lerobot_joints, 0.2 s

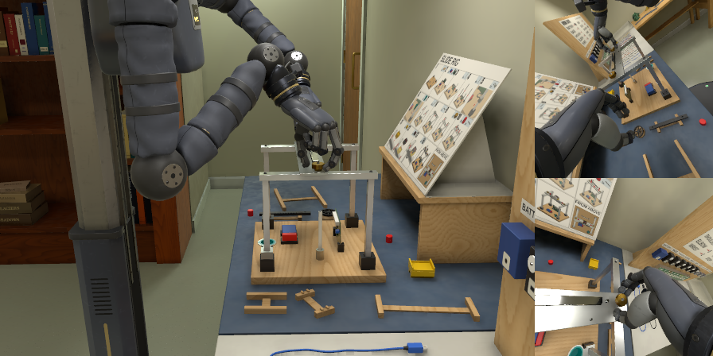R joints -2 9 -41 133 -31 -110 56, 362 -116 1074, 0 0 -100, 87 -49 0, 31, tips 14 23 124, 24 70 125, 6 70 125, -10 41 65, -22 40 58. L joints 81 77 -122 112 131 -31 -88, 358 261 1042, 2 -14 -99, -14 98 -14, 33, tips 15 -23 124, 23 -70 125, 6 -71 125, -10 -40 66, -22 -39 59. Torso joints 934. Base. Camera 251 -1112 1362, 1 95 -30, 100 -2 -2
{"right_j1.pos": -1.6, "right_j2.pos": 8.7, "right_j3.pos": -40.5, "right_j4.pos": 132.7, "right_j5.pos": -31.0, "right_j6.pos": -109.6, "right_j7.pos": 55.9, "right_grip.pos": 33, "right_thumb_x.pos": 14.4, "right_thumb_y.pos": 23.5, "right_thumb_z.pos": 124.2, "right_index_x.pos": 23.7, "right_index_y.pos": 69.6, "right_index_z.pos": 125.1, "right_middle_x.pos": 6.0, "right_middle_y.pos": 70.2, "right_middle_z.pos": 125.4, "right_ring_x.pos": -10.0, "right_ring_y.pos": 40.9, "right_ring_z.pos": 64.6, "right_little_x.pos": -21.8, "right_little_y.pos": 39.8, "right_little_z.pos": 57.9, "left_j1.pos": 81.1, "left_j2.pos": 76.9, "left_j3.pos": -121.8, "left_j4.pos": 111.7, "left_j5.pos": 131.4, "left_j6.pos": -31.4, "left_j7.pos": -87.8, "left_grip.pos": 34, "left_thumb_x.pos": 14.8, "left_thumb_y.pos": -22.9, "left_thumb_z.pos": 124.1, "left_index_x.pos": 23.5, "left_index_y.pos": -70.4, "left_index_z.pos": 125.3, "left_middle_x.pos": 6.2, "left_middle_y.pos": -70.5, "left_middle_z.pos": 125.4, "left_ring_x.pos": -10.1, "left_ring_y.pos": -40.5, "left_ring_z.pos": 65.9, "left_little_x.pos": -21.5, "left_little_y.pos": -38.9, "left_little_z.pos": 59.4, "t1.pos": 933.5, "forward.pos": 0.0, "left.pos": 0.0, "turn_left.pos": 0.0}

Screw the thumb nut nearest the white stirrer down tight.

{"right_j1.pos": -1.6, "right_j2.pos": 8.8, "right_j3.pos": -40.3, "right_j4.pos": 132.9, "right_j5.pos": -30.9, "right_j6.pos": -109.7, "right_j7.pos": 55.8, "right_grip.pos": 33, "right_thumb_x.pos": 14.3, "right_thumb_y.pos": 23.5, "right_thumb_z.pos": 124.2, "right_index_x.pos": 23.7, "right_index_y.pos": 69.6, "right_index_z.pos": 125.1, "right_middle_x.pos": 6.0, "right_middle_y.pos": 70.2, "right_middle_z.pos": 125.4, "right_ring_x.pos": -10.0, "right_ring_y.pos": 39.9, "right_ring_z.pos": 65.6, "right_little_x.pos": -20.9, "right_little_y.pos": 38.8, "right_little_z.pos": 59.3, "left_j1.pos": 81.1, "left_j2.pos": 76.9, "left_j3.pos": -121.8, "left_j4.pos": 111.7, "left_j5.pos": 131.4, "left_j6.pos": -31.4, "left_j7.pos": -87.8, "left_grip.pos": 34, "left_thumb_x.pos": 15.0, "left_thumb_y.pos": -23.5, "left_thumb_z.pos": 124.1, "left_index_x.pos": 23.4, "left_index_y.pos": -69.6, "left_index_z.pos": 125.3, "left_middle_x.pos": 6.2, "left_middle_y.pos": -70.6, "left_middle_z.pos": 125.3, "left_ring_x.pos": -10.1, "left_ring_y.pos": -40.5, "left_ring_z.pos": 66.0, "left_little_x.pos": -21.2, "left_little_y.pos": -39.1, "left_little_z.pos": 58.8, "t1.pos": 933.5, "forward.pos": 0.0, "left.pos": -0.1, "turn_left.pos": 0.0}
